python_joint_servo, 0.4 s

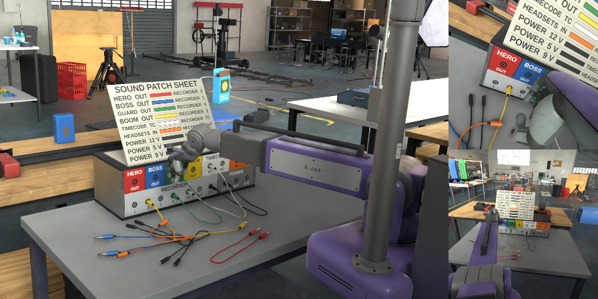R joints -23 91 125 -15 -51 39, 737 273 175, 8 18 -98, 99 -13 6, 7, tips 18 29 104, 18 67 105, 7 36 87, -9 31 79, -18 32 71. Torso joints 654. Base. Camera -677 968 751, 81 -52 -28, -53 -85 4
arm.servo_j([-0.400, 1.585, 0.125, -0.257, -0.894, 0.683])
arm.gripper.move(0.007)
arm.move_thumb(0.018, 0.029, 0.104)
arm.move_index(0.018, 0.067, 0.105)
arm.move_middle(0.007, 0.036, 0.087)
arm.move_ring(-0.009, 0.031, 0.079)
arm.move_little(-0.018, 0.032, 0.071)
torso.move(0.654)
base.move(0.000, 0.000, 0.000)

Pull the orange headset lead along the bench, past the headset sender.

arm.servo_j([-0.407, 1.495, 0.165, -0.238, -0.854, 0.414])
arm.move_index(0.018, 0.066, 0.105)
arm.move_ring(-0.009, 0.031, 0.078)
